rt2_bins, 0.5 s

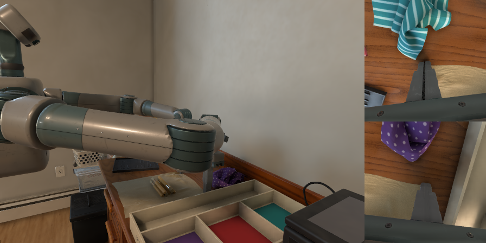R 638 -293 17, 0 0 -100, -6 -100 0, 0. L 651 -79 13, 0 0 -100, 21 -98 0, 2. Base. Camera 158 -876 423, 52 84 -18, 85 -52 2

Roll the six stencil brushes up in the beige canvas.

0 128 131 126 128 128 128 199 128 128 128 128 128 128 251 128 128 128
